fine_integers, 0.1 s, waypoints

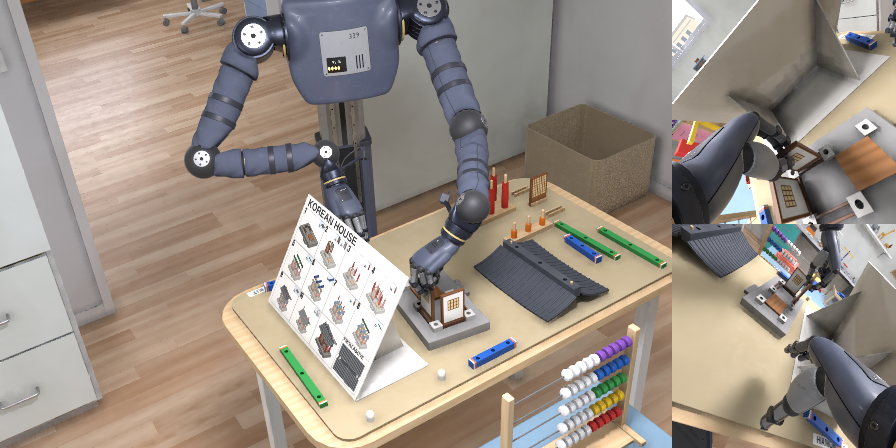R 333 -46 102, 0 0 -100, 96 29 0, 96, tips 15 -12 123, 21 106 124, 4 106 125, -13 107 122, -28 104 102. L 633 72 128, 3 -3 -100, -20 98 -4, 3, tips 15 -37 124, 24 -55 125, 7 -54 125, -10 -43 56, -22 -42 51. Base. Camera 2047 -252 1263, -83 8 -55, 15 98 -9
33280,-4551,10182,18648,25263,-46,9600,1498,-1200,12308,2110,10567,12423,398,10621,12529,-1252,10671,12162,-2813,10438,10222,63331,7197,12817,-3166,31016,-583,285,1540,-3662,12429,2376,-5473,12532,679,-5421,12549,-1038,-4310,5584,-2205,-4218,5081,0,0,0

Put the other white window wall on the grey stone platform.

33321,-4494,10211,18647,25262,-46,9600,1493,-1193,12310,2112,10562,12425,393,10616,12531,-1256,10666,12164,-2816,10434,10224,63345,7195,12501,-3100,31171,-557,0,1626,-5074,11960,2180,-4790,12287,608,-4691,12249,-981,-4187,5589,-2162,-4217,5071,-1,4,13
